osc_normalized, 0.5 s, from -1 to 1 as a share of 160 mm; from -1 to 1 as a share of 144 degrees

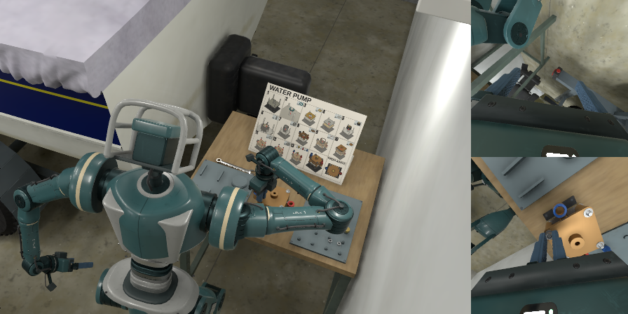R 338 -258 931, 0 0 -100, 91 -41 0, 12. L 82 390 556, 61 -46 -64, 18 87 -46, 110. Base. Camera -761 -391 2283, 67 15 -72, 27 -96 6

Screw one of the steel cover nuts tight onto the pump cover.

[-0.015, 0.010, 0.005, -0.001, 0.001, -0.443, 0.87, 0.000, 0.000, 0.000, 0.000, 0.000, 0.000, -1.00, 0.000, 0.000, 0.000]
